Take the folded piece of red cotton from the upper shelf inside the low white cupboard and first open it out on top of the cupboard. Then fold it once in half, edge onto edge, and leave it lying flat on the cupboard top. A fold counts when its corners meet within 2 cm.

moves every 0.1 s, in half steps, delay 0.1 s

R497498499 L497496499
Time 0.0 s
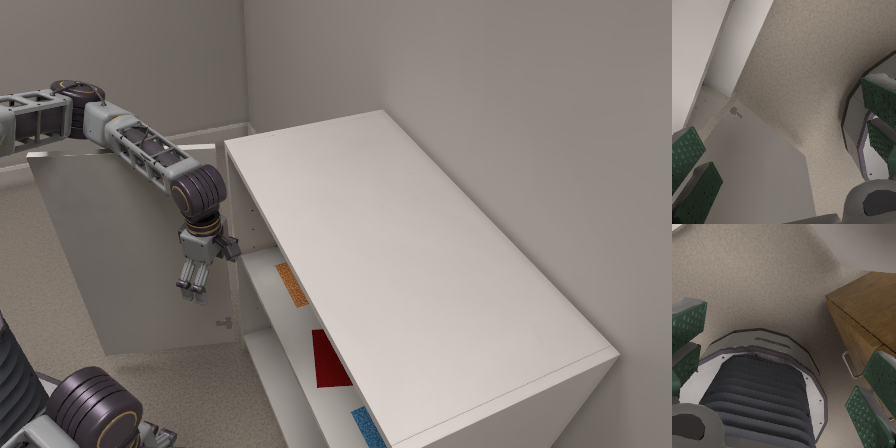C543 R443700322499600500466500406112e379653246 L449710432500600500468500405112e372657497

R497494499 L497494499
R497486499e501490502 L498486501e504486501
R498474501e501478502 L498474501e503474501
R497464499e501466502 L497464499e504462499
R497458499e501458502 L497456499e504456499
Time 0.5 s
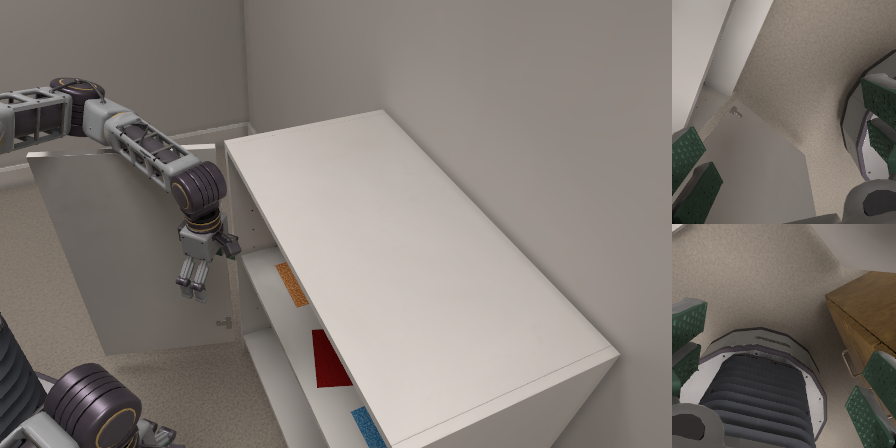C543 R443697322499600500466500406112e379651246 L449707432500600500468500405112e372655497

R499450498e503454501 L498448501e504452501
R499444498e503454503 L498444501e504456501
R498446501e503456503 L497446499e504456501
R498450501e503456501 L497450499e504454501
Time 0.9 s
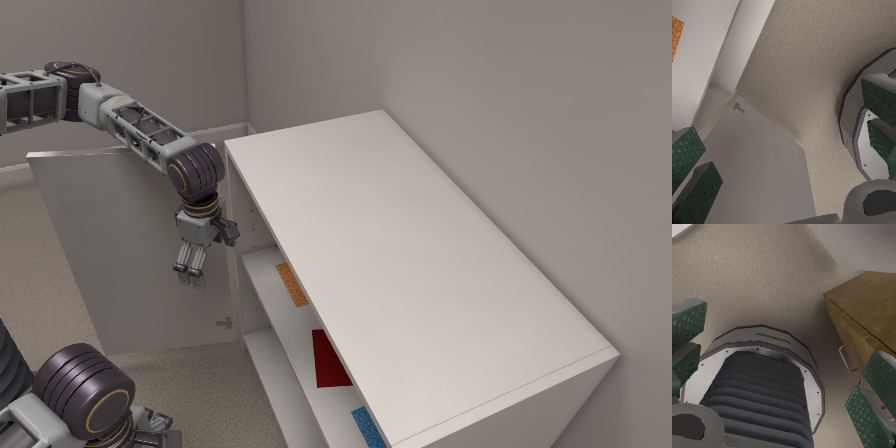C543 R443687322499600500466500406112e379641246 L449697432500600500468500405112e372646497

R497460499e501462502 L497458499e504456501
R497458499e501460502 L498458501e504456501
R497458499e501460502 L498458501e504456501
R497460499e501462502 L497460499e504458501
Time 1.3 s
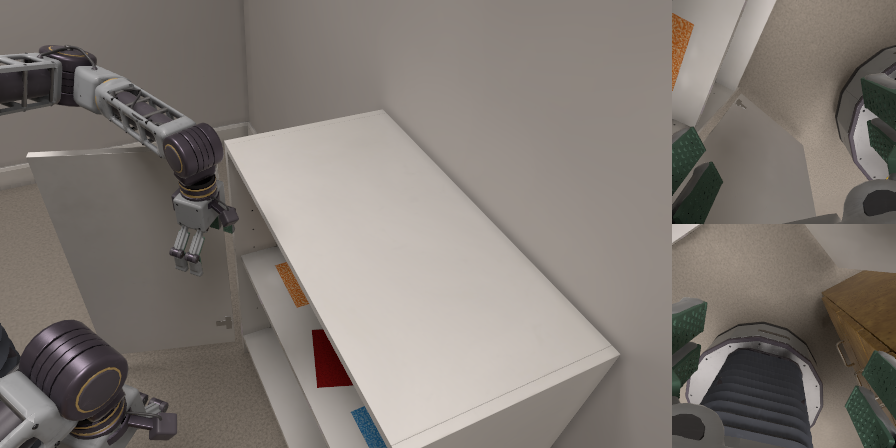C543 R443677322499600500466500406112e379632246 L449688432500600500468500405112e372637497

R497462499e501464502 L497460499e504458499
R497458499e501460502 L498456501e504456499
R497456499e501458502 L498454501e504454501
R497456499e503458501 L497456499e504456501
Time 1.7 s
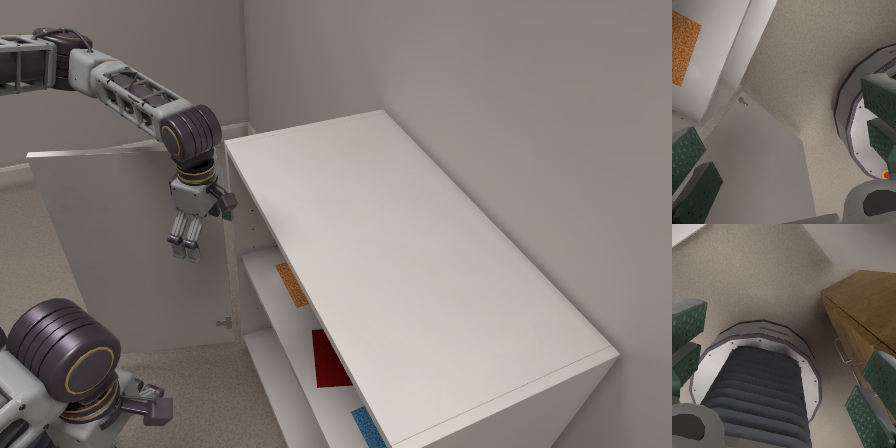C543 R443669322499600500466500406112e379623246 L449679432500600500468500405112e372628497

R497458499e503460503 L497458499e504458501
R499458498e501462504 L497458499e504458501
R499458498e501462504 L497458499e504456501
R497458499e501462504 L497458499e504456501
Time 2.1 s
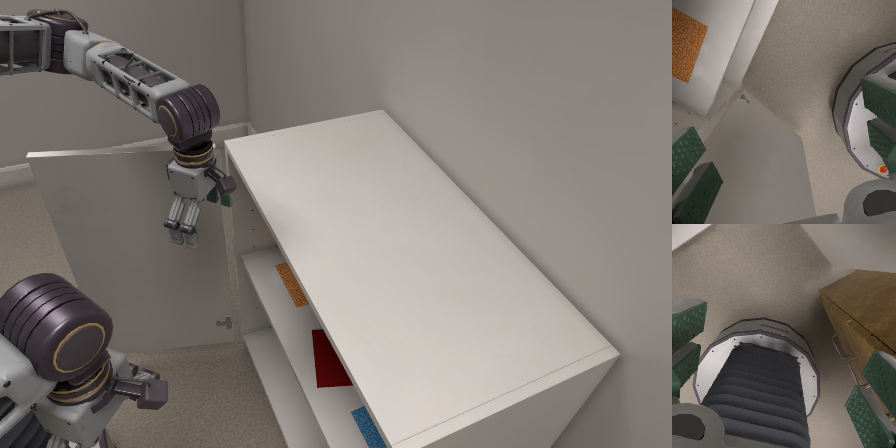C543 R443660322499600500466500406112e379615246 L449670432500600500468500405112e372619497

R496456501e501458504 L498454501e504456501
R498456501e501458502 L498454501e504454501
R497460499e501460502 L497458499e504454501
R497468499e501464502 L496468499e504456501
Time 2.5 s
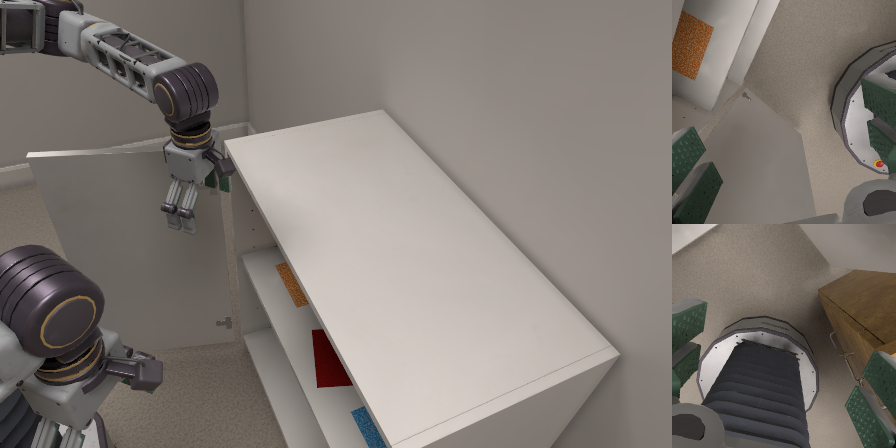C543 R443651323499600500467500406112e379606246 L449661432500600500468500405112e372610497

R497476499e501474502 L496476499e504466501
R497486499e501488502 Le504484499
L497494499
hold
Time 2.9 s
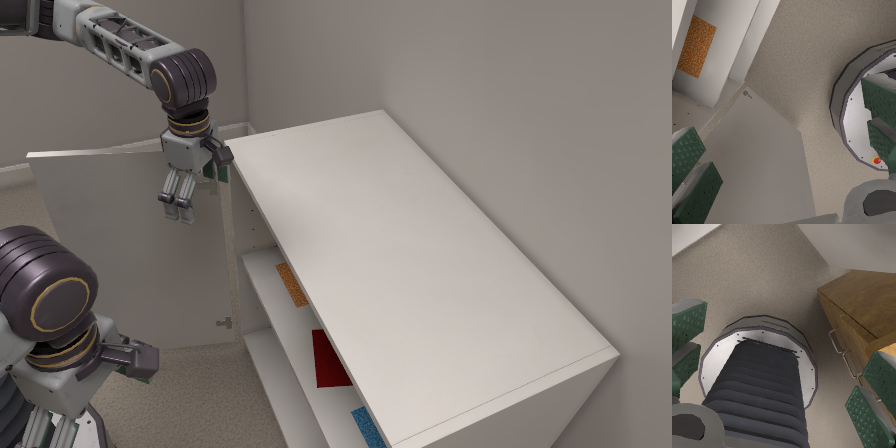C543 R443646322499600500466500406112e379600246 L449657432500600500468500405112e372604497

R497496499
hold
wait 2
L498496501
L500498500499502498500
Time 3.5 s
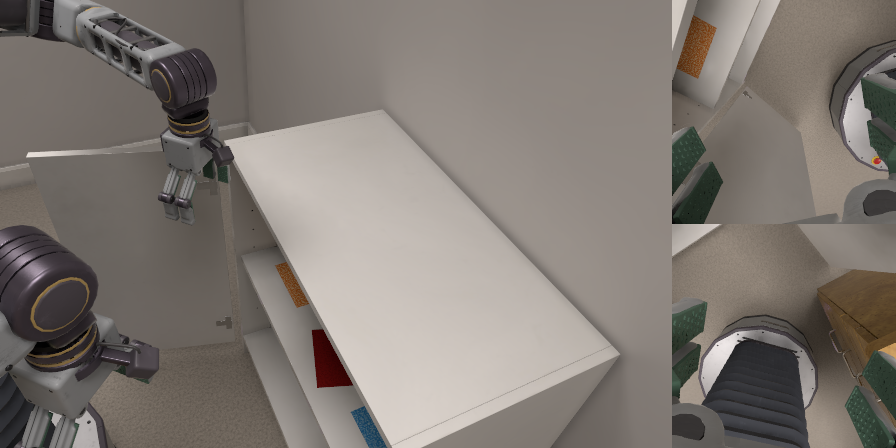C543 R443646322499600500466500406112e379600246 L449657432500600500468500405112e372604497

L503500501501504496500e497510497
L503502501500504494500e494518494
L504502501500506494500e492522494
L505504503499508492500e489522493
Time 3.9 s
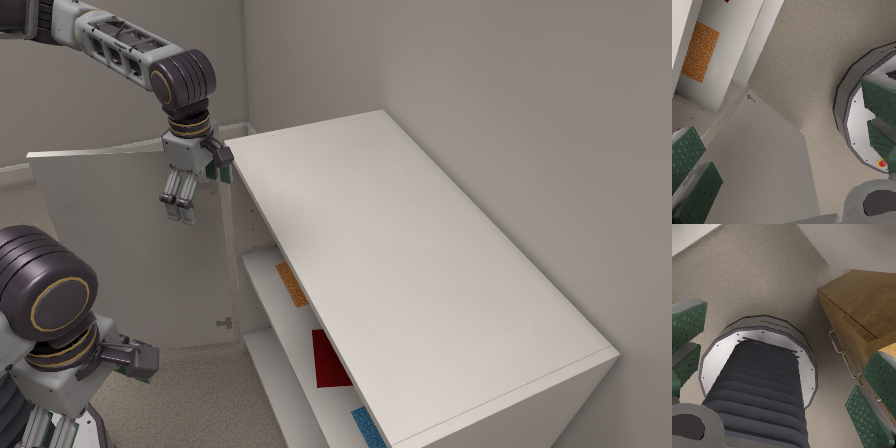C543 R443646322499600500466500406112e378600246 L450658432503600500465501406112e370606496

L507506502499508492500e488528489
L509506501499508492500e487532487
L509508501501508489500e486536483
L509508503502510487500e481540481
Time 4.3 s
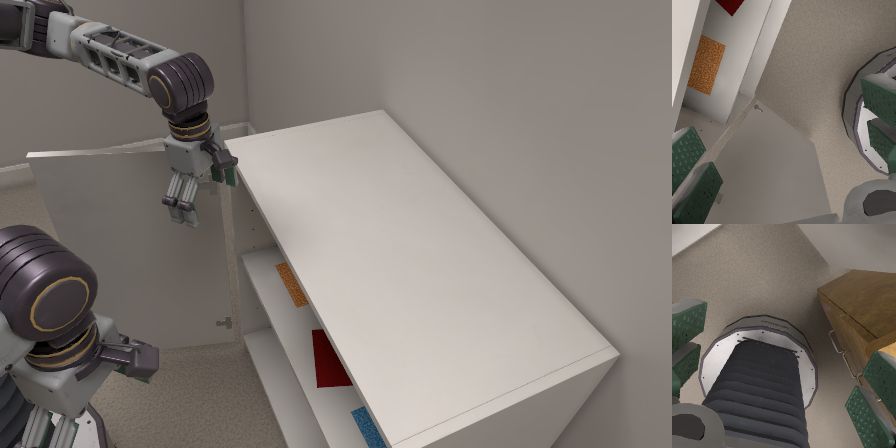C543 R443646322499600500466500406112e378600246 L452660432508600499460502408112e367613494

L511508501502510487500e482542478
L511508501503510489500e483544474
L511510501503512489500e482546472
L511510501504512486500e479546469
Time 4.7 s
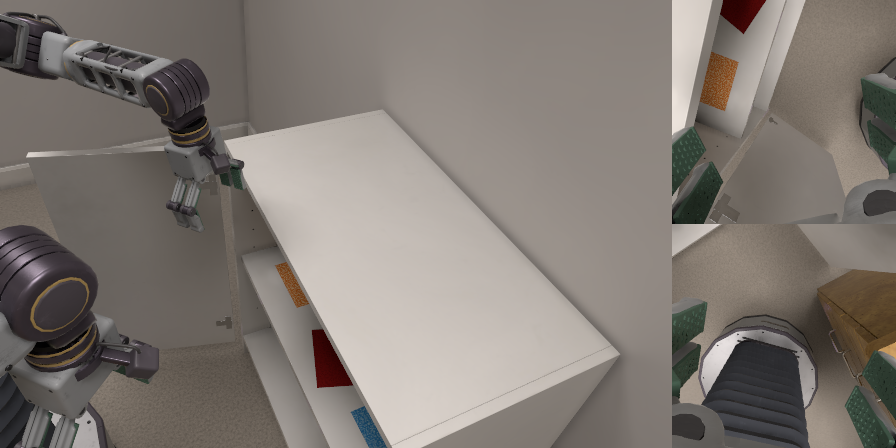C543 R443646322499600500466500406112e378600246 L455662433517599499454507412112e362622489

L508510499504510488500e479548467
L508508498504510488500e481548460
L508508498506510487500e480546458
L508508498506510487500e482544458
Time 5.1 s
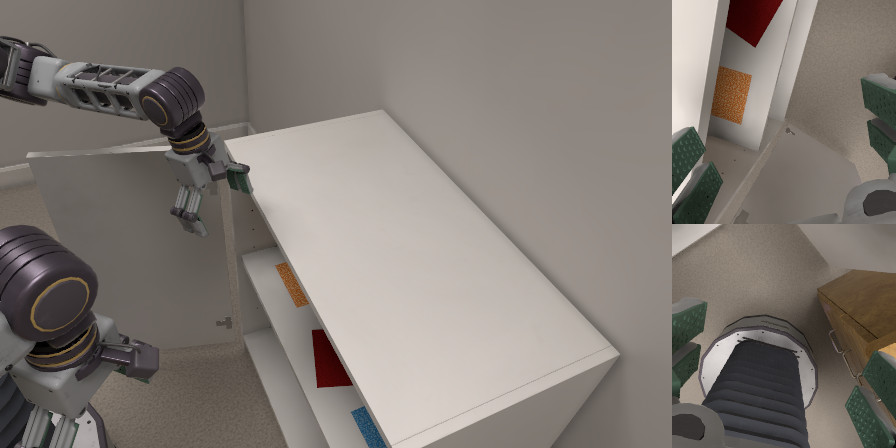C543 R443646322499600500466500406112e379600246 L458665433525597500447514416112e357632482

L507508496507510489500e483544455
L507506496508510491500e484542452
L505504496508510491500e486540450
L503506495508508491500e484536452
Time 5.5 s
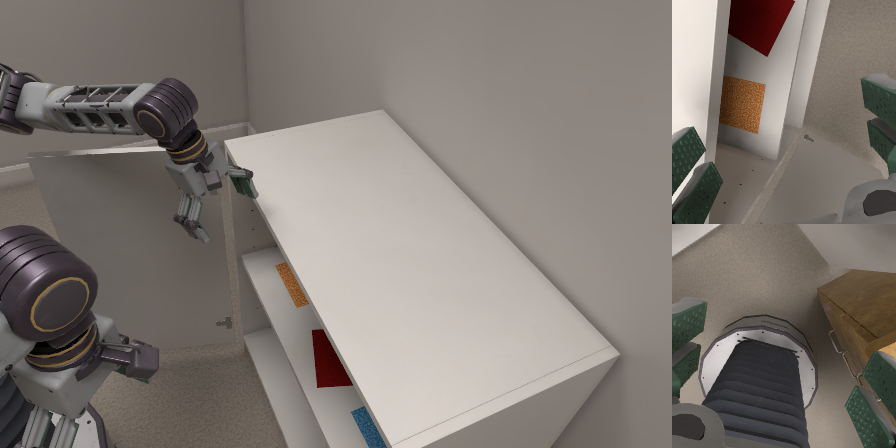C543 R443646322499600500466500406112e379600247 L460667432533594502442522422112e353642472

L503504495508506491500e486534452
L502502493508506493500e488530451
L500502494509506495500e491528453
L498502494509506495500e492524456
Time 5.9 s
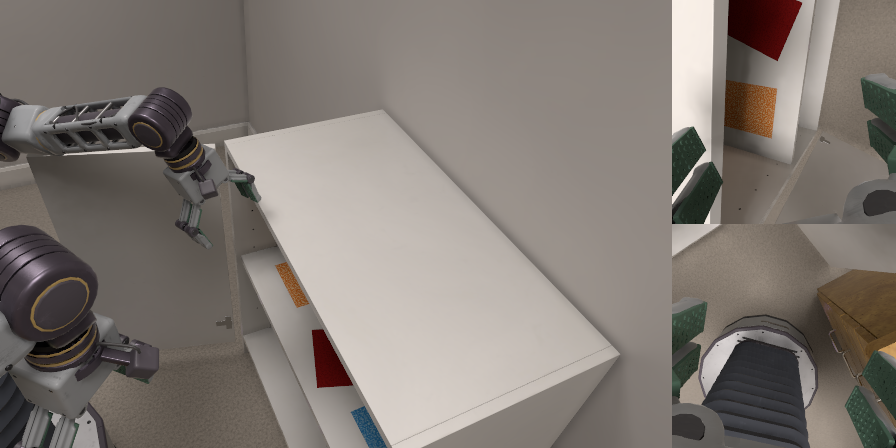C543 R443646322499600500466500406112e379600247 L461669432538592505439530427112e349649462

L498502494507506496500e493522458
L498500494507504496500e496518461
L498500494506504498500e497514465
L498500494506504498500e498512469
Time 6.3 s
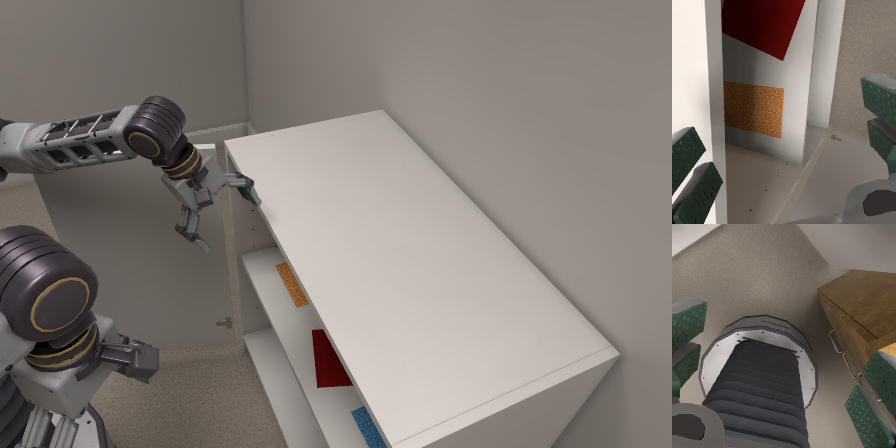C543 R443646322499600500466500406112e379600247 L461670431541591509437535431112e346653453

Le500510473
L496498495504502499500e499508479
L497496497504502499500e501506485
Le503504489
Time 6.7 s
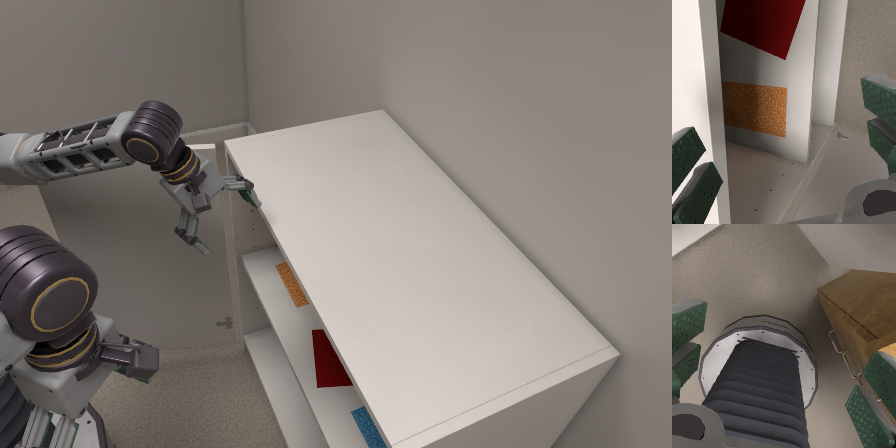C543 R443646322499600500466500406112e379600247 L461671430542590511436538434112e345655447

hold
hold
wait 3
L495494497
hold
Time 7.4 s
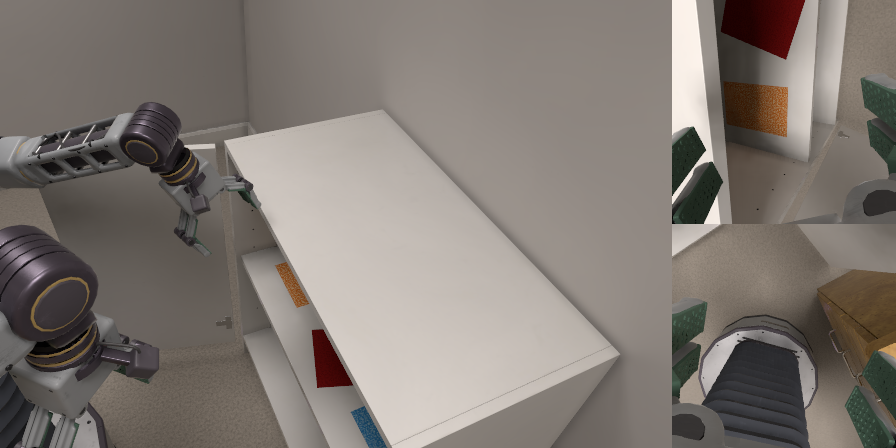C543 R443646322499600500466500406112e379600247 L461671429542590511435539434112e345656446

hold
hold
R497500499 L497498499
R497510499e501514502 L497508499e506514500
R497524499e501530502 L497524499e506530500
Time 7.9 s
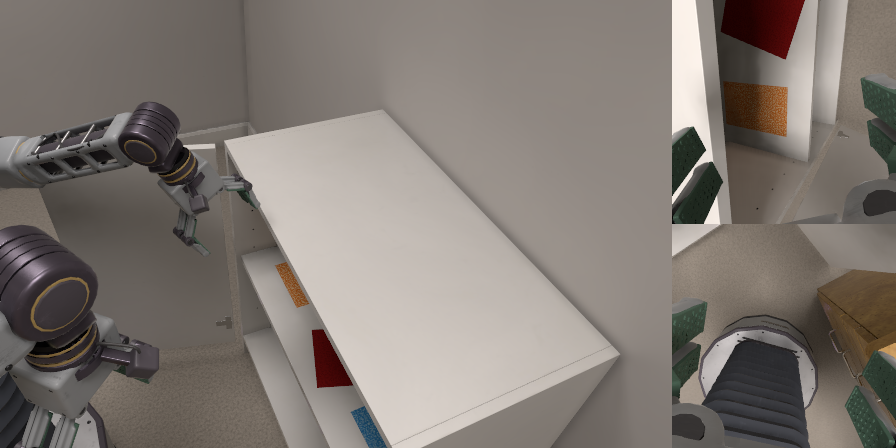C543 R443646322499600500467500406112e379600247 L461670429543590511435539434112e344656446

R497540499e501542502 L498538501e506542498
R497546499e501544502 L500546500e502542499
R497546499e500544500 L497546499e502542499
R497542499e501544502 L497542499e502542499
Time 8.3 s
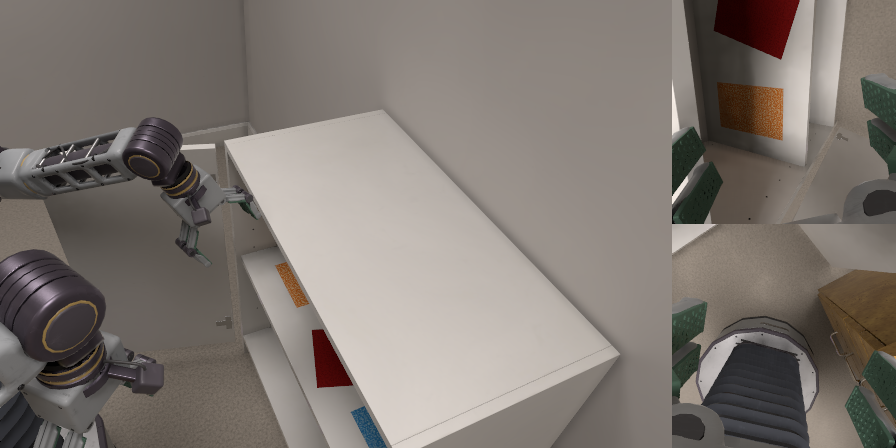C543 R443655322499600500467499406112e378608247 L461679429542590511435539434112e344663446

R497536499e501540502 L497536499e504542499
R498536501e501540502 L497536499e506542498
R498536501e501540502 L497536499e506542500
R497538499e501542502 L498538501e504542501
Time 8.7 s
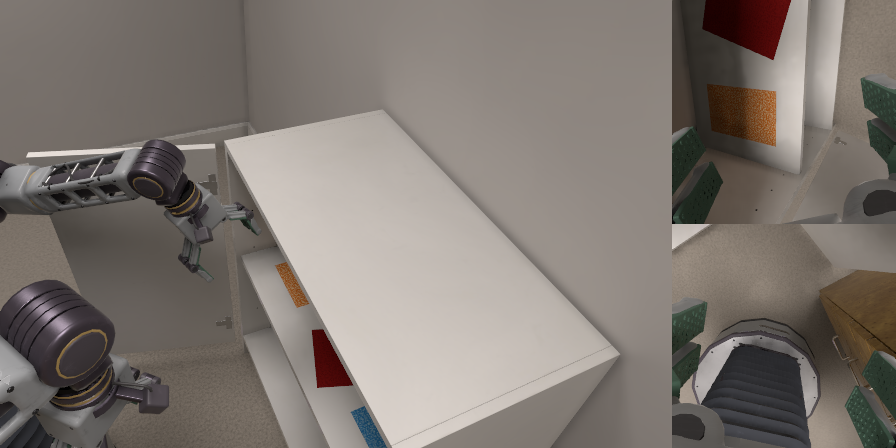C543 R443664322499600500466500406112e378617247 L461688429542590511435539434112e344672446

R497536499e500542500 L498536501e506542498
R497530499e503540501 L497528499e508542499
R497516499e503526501 L497514499e511532501
hold
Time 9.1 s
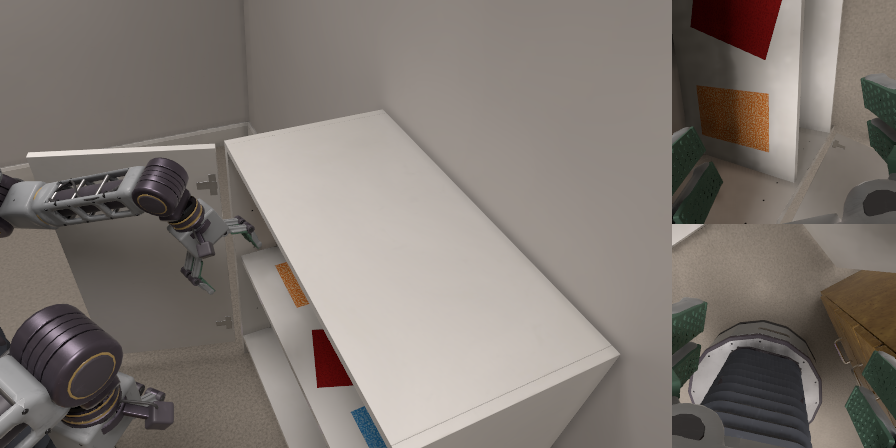C543 R443673322499600500466500406112e378626247 L461697429542590511435539434112e344682446

hold
hold
hold
hold
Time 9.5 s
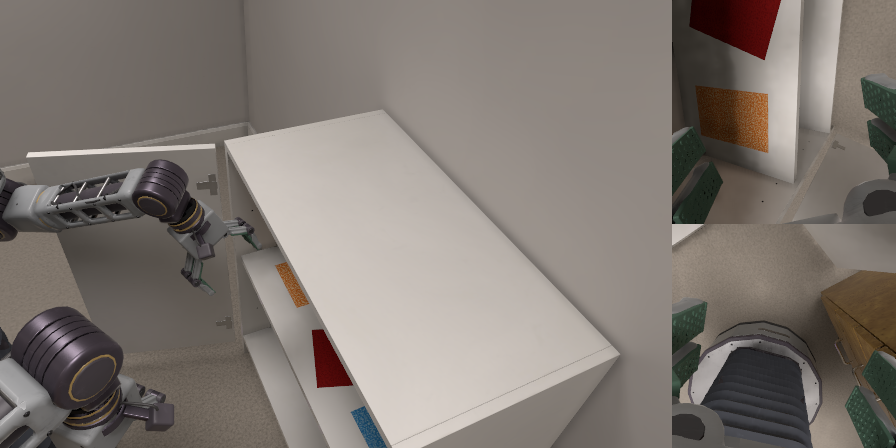C543 R443673322499600500466500406112e379627247 L461697429542590511435539434112e345683446

L522518495505506496488
L547538491508514493470
L564554490512520492500
L572560487513522489461
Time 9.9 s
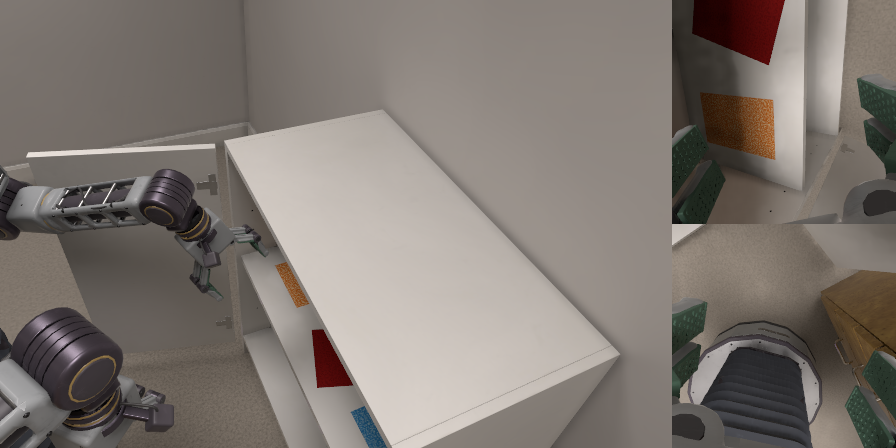C543 R443673322499600500466500406112e379627247 L466702428545588512433542439103e347683447

L577564485515522487500
L577566485515522487482
L575564486515524487500
L575564484513524487473
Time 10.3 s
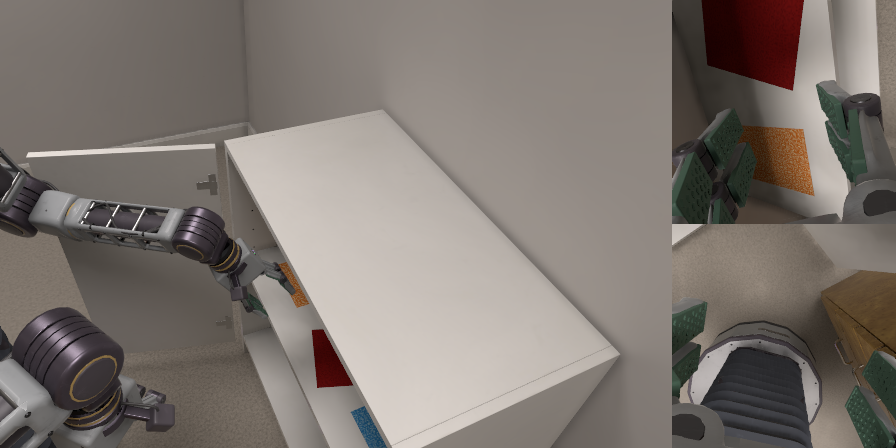C543 R443673322499600500467500406112e379627247 L483716426553583514428553455055e356682449

L577564485513522487500e550500486
L577566485515524487473e555498480
L577564485515524487500
L575562486513522487480
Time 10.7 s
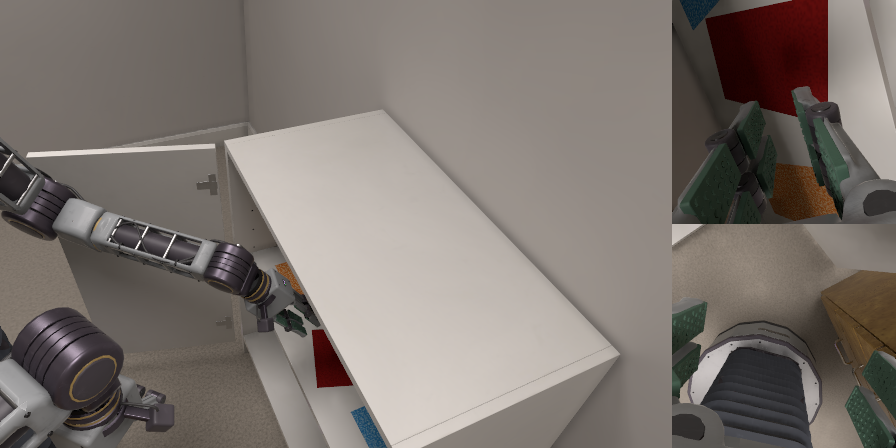C543 R443673322499600500466500406112e379627246 L500731423562577513427563474020e367682447

L570560488511520490500
L561554493510516491500
L546544500
L534536501
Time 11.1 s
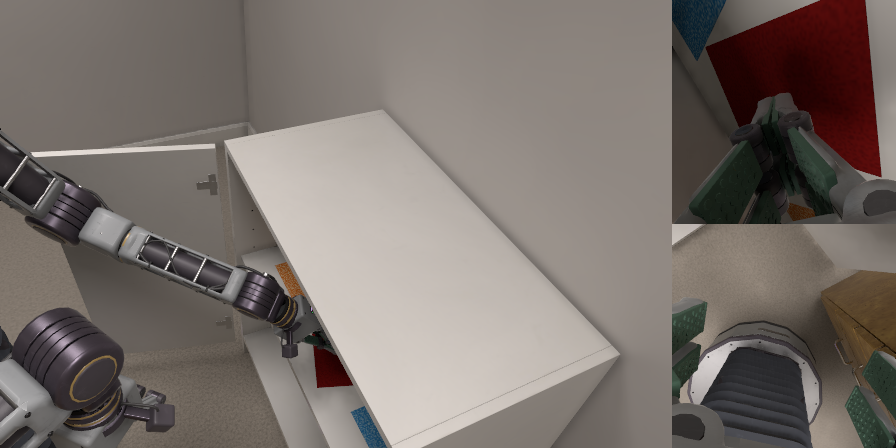C543 R443674322499600500466500406112e379627246 L516745421569571510429570490000e381680442

L523526501
L517518501
L509508501
L502500499
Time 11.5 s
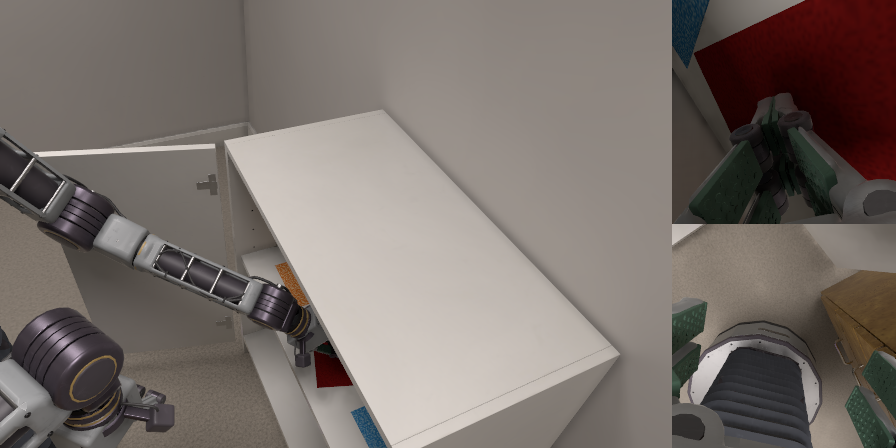C543 R443673322499600500466500406112e379627246 L523752421570571510430571491000e388678437

hold
hold
hold
L498500501
L498506501
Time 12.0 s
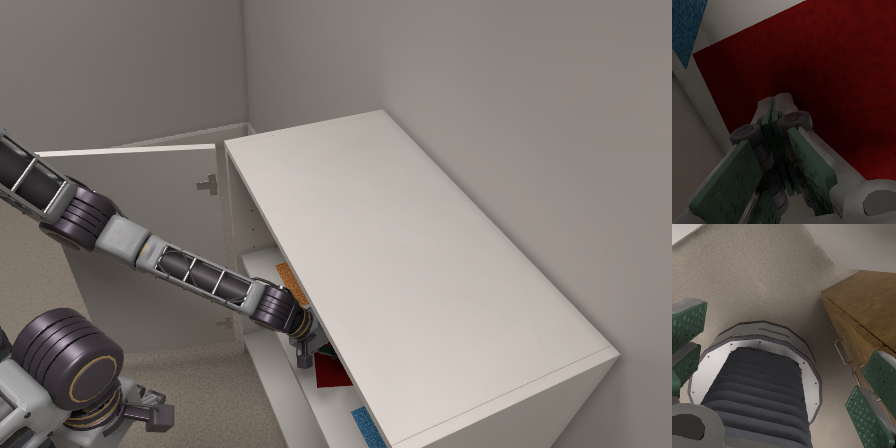C543 R443673322499600500466500406112e379627246 L523752421570571510430571491000e389678437

L497508499
L497496499
hold
hold
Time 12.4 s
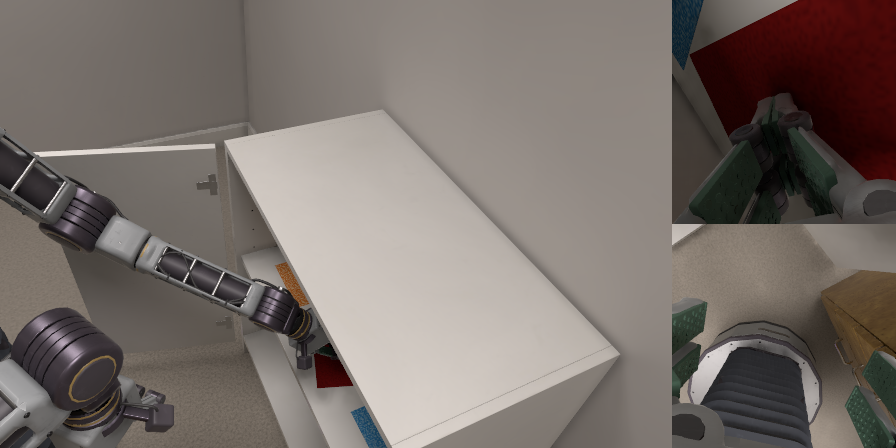C543 R443673322499600500466500406112e379627246 L523753421570571510430571491000e389678436

hold
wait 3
L490496495500498500500
L473496490500492500500
L459498484500484500500
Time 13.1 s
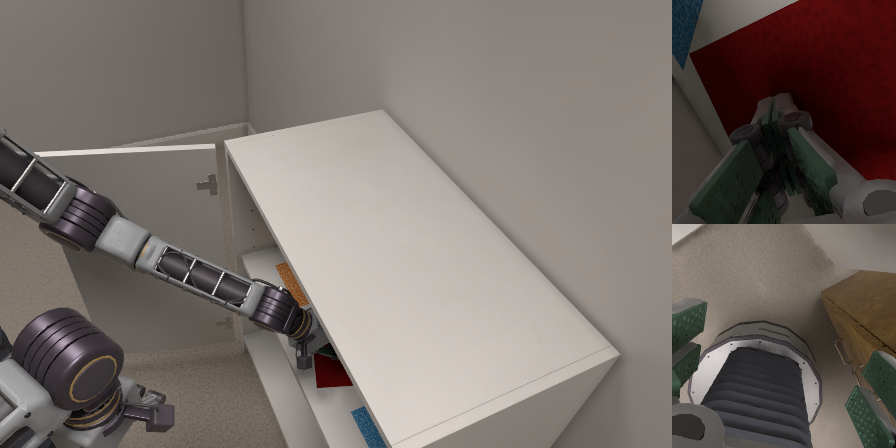C543 R443674322499600500466500406112e379627246 L522753421570571510430571490000e388678436

L449498479502480499500
L444498476502480499500
L442498477500478500500
L447498479500480500500
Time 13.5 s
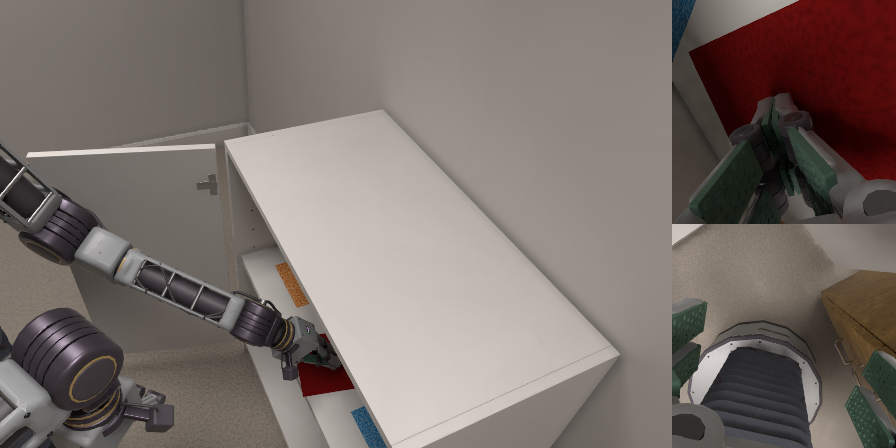C543 R443673322499600500466500406112e379627246 L512753417568571519432571481000e379683432

L454500481502482499500
L461500483502484499500
L466498486500488500500
L479498492500492500500
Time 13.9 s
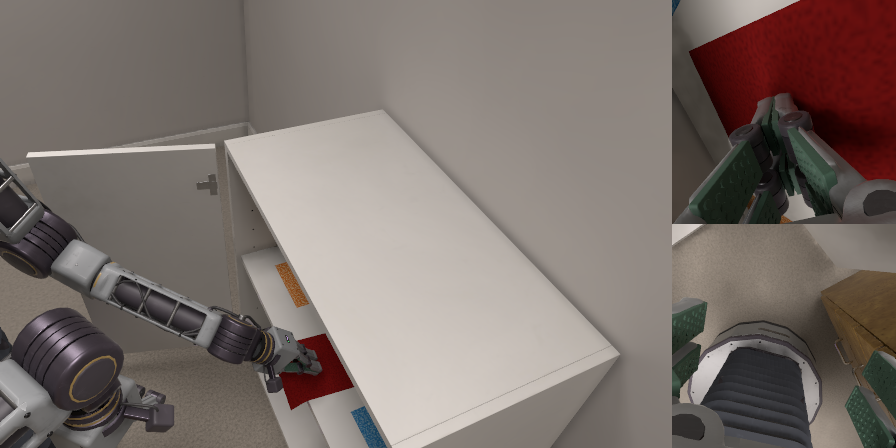C543 R443673322499600500466500406112e379627247 L502753413565570528435571472000e371686426

L491498497
hold
hold
hold
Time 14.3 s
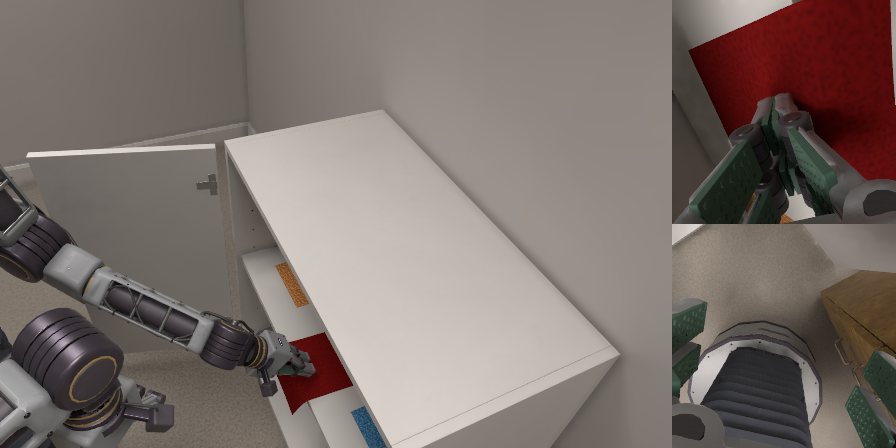C543 R443673322499600500466500406112e379627247 L500753412564570530436571470000e369686425

hold
L482476491506500492510
L465458482509500482525
L456466474513500475500
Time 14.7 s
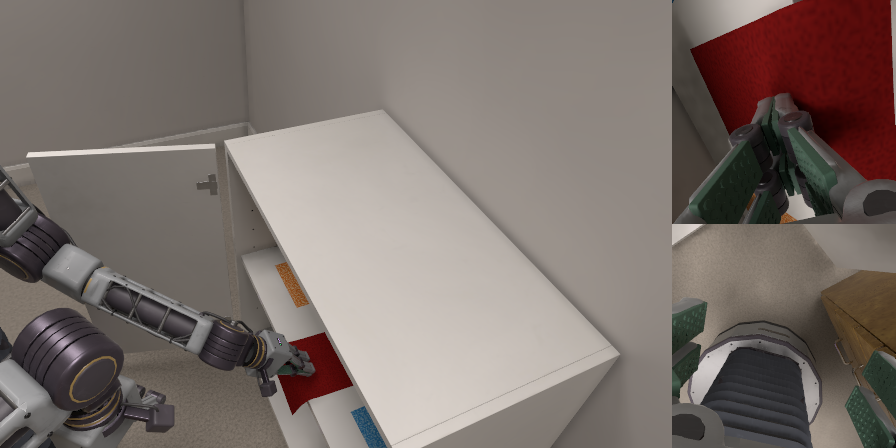C543 R443674322499600500466500406112e379627247 L498752411566569531438573471000e367687425

L455482471515498470534
L453498465515500468500
L453506465516500465528
L453510465516500465500
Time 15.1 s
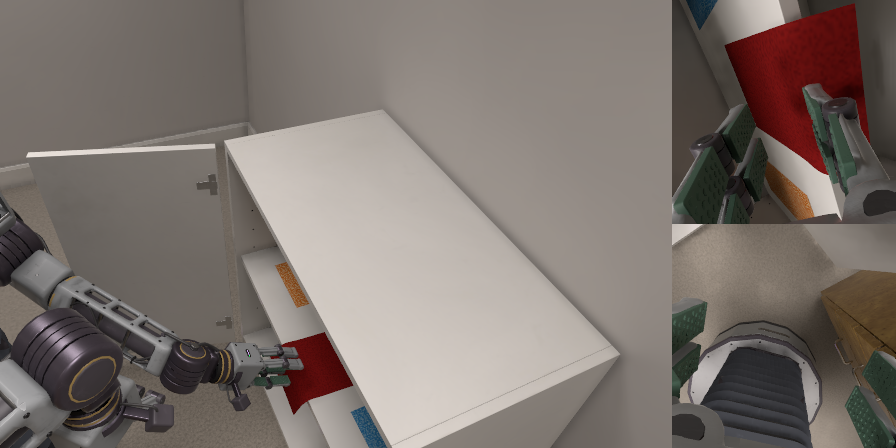C543 R443673322499600500466500406112e379627247 L489748405578550538454586478044e355688423

L457512466515502468530
L472524478515502470500
L489536491514500472500
L507536502512500477508
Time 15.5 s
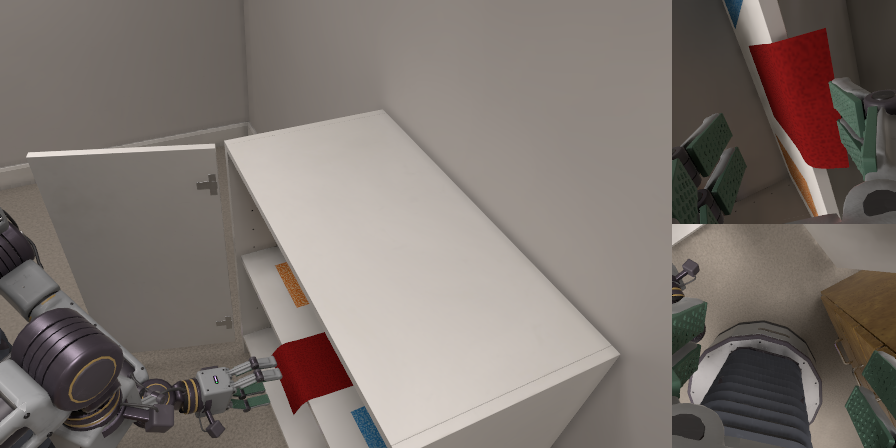C543 R443673322499600500466500406112e379627247 L480752399587526542476597489083e354688421

L525530511507500483500
L535520518503500491500
L540508520
L538502519
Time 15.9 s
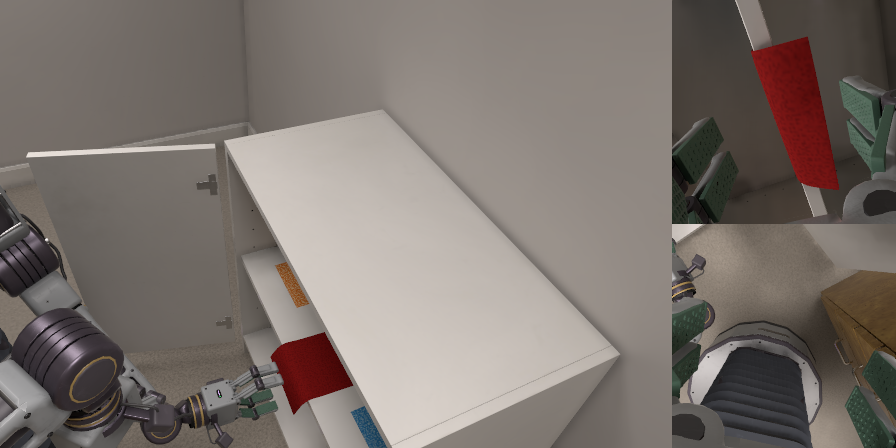C543 R443674322499600500466500406112e379627247 L485759401589510544490599496091e368687417

L530500515
L518498509500500500480
L503494503
L496492499500500500460
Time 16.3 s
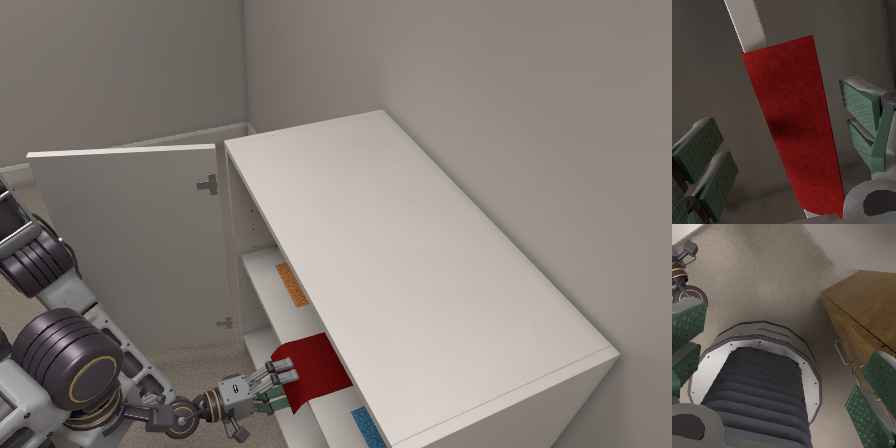C543 R443674322499600500466500406112e379627246 L492760404589511543490599496091e374686416

L493492498500500500467
L494490496500500500463
L492492496
L493494498500500500467
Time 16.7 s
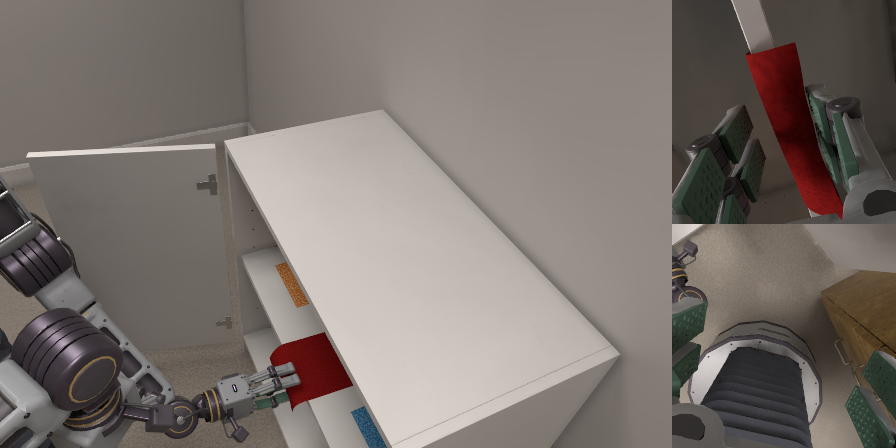C543 R443673322499600500466500406112e379627246 L491759404589511543490599496040e373686417

L493492498
L495492497500500500491
L497492499500500500495
hold
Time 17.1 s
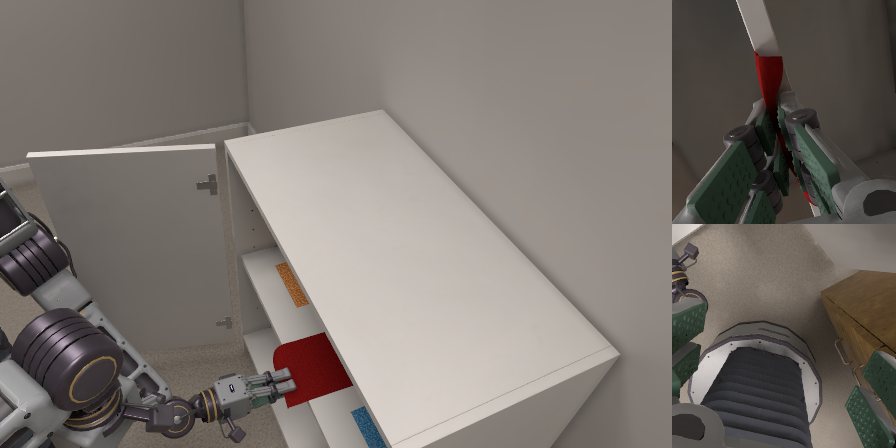C543 R443674322499600500466500406112e379627247 L490758403589511543490599496008e371687417

hold
hold
L498496501
hold
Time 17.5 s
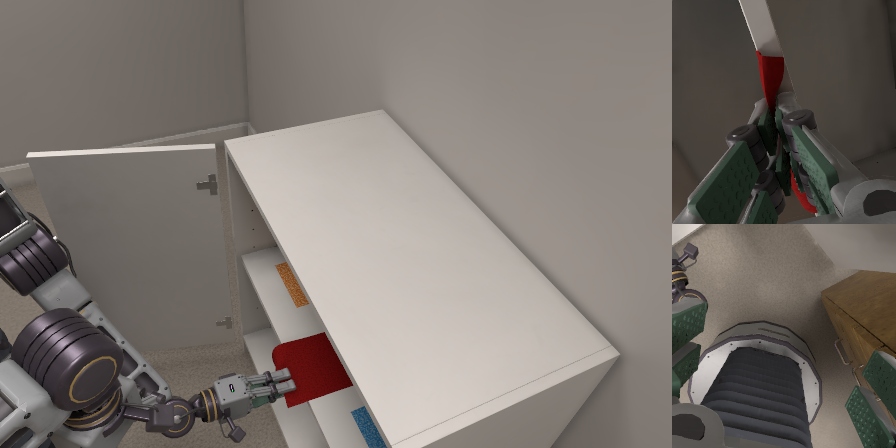C543 R443674322499600500466500406112e379627247 L490758403589511543490599496002e371687418

hold
hold
L485484492499500503500
L470470487497500505500
L460458481496500506500
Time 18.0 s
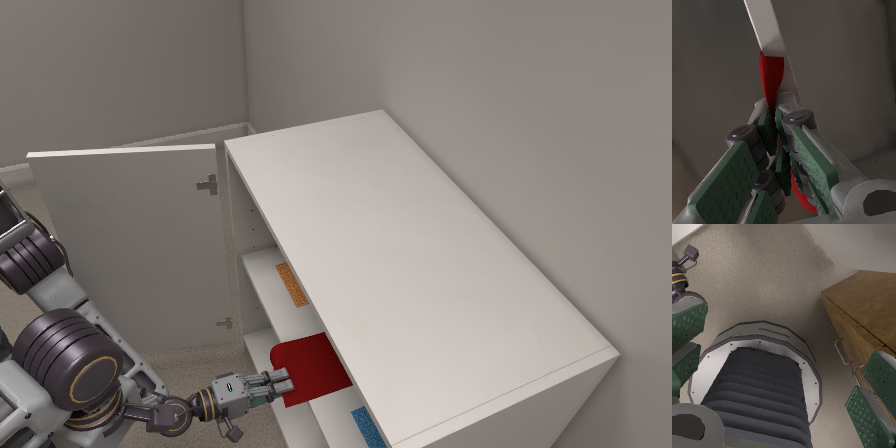C543 R443674322499600500467500406112e379627247 L488756402589513543488599495002e369687418

L458452480496500506500
L458456482497500505500
L465462482497500505500
L472468484
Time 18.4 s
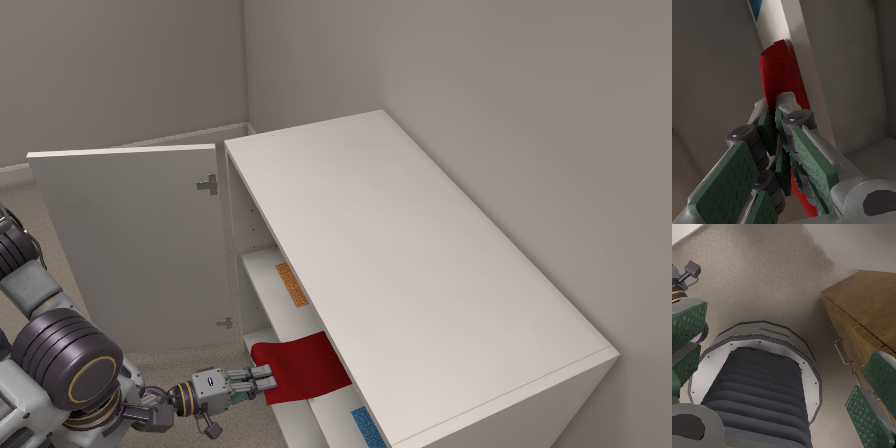C543 R443673322499600500466500406112e379627247 L479747398589519543483598492002e354688423

L479476488499500503500
L487486494
hold
L498496501
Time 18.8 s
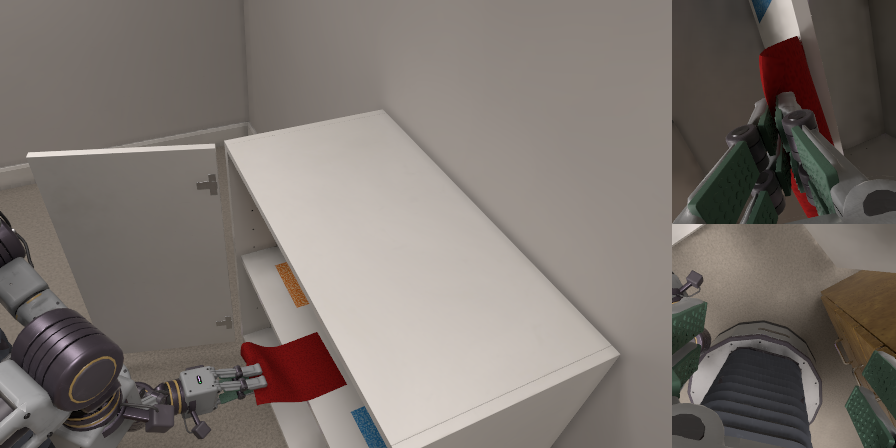C543 R443674322499600500466500406112e379627247 L475743396588521542481598491002e348688423

hold
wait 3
R498492501 L500492500
R498484501e501486502 L500484500e503486495
R498474501e501476502 L498474501e503474495
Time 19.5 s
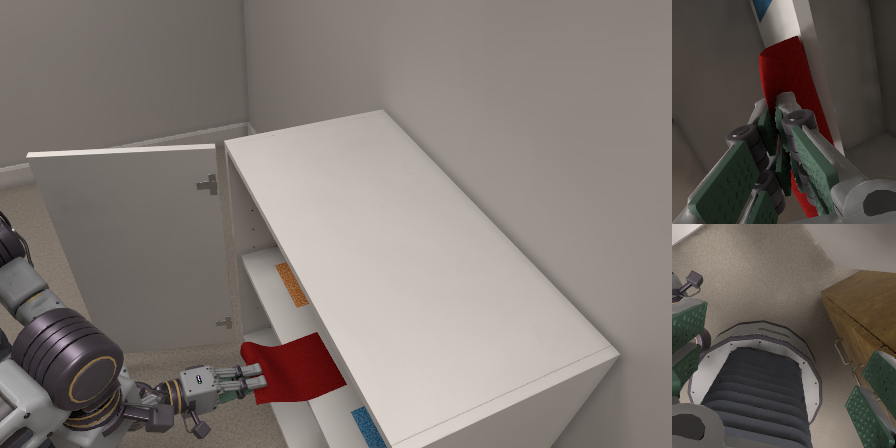C543 R443673322499600500466500406112e379627247 L475743396588521542481598491002e348688424

R497464499e501466502 L497464499e503464497
R497458499e500462500 L498458501e504462499
R497450499e503456501 L500448500e500458500
R498446501e503454501 L500446500e500458500
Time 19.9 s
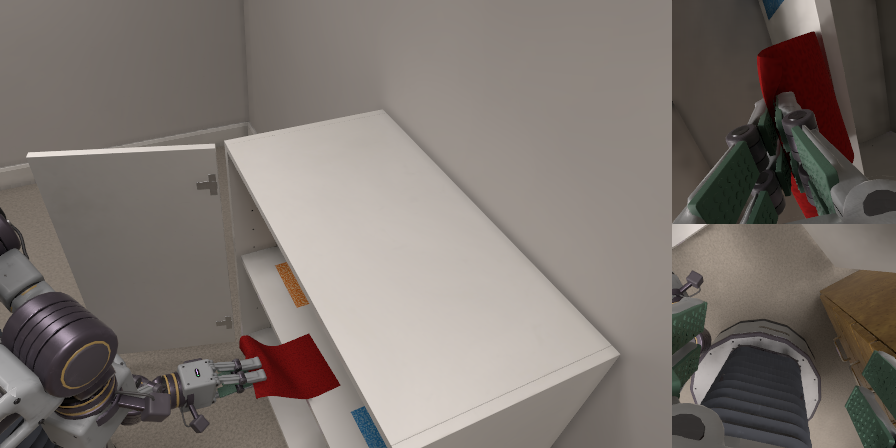C543 R443666322499600500466500406112e379620246 L475736396588521542482598491002e348681423

R498452501e503458501 L498452501e501458497
R498454501e501458502 L498454501e501458497
R499456498e501458502 L497454499e503458497
R499454498e501458502 L499454498e504458499
